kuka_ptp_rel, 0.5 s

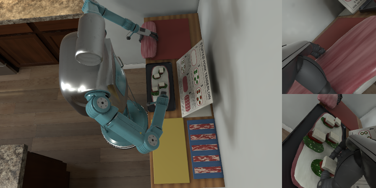R joints 55 39 -94 102 57 -34 -4, 358 -66 896, 0 0 -100, 29 96 0, 17, tips 16 24 107, 17 67 109, 6 45 63. L joints -31 62 -10 97 8 -1 48, 328 430 865, 23 -8 -97, -95 17 -24, 96, tips 17 21 118, 22 -111 121, 2 -106 122. Torso joints 451. Base. Camera 288 -636 2367, -4 39 -92, 99 -11 -9

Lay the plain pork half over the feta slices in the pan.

R: PTP_REL {A1 -0.77, A2 0.04, A3 -0.07, A4 -0.17, A5 -0.83, A6 0.43, A7 0.16}
R: GRIP(2.1)
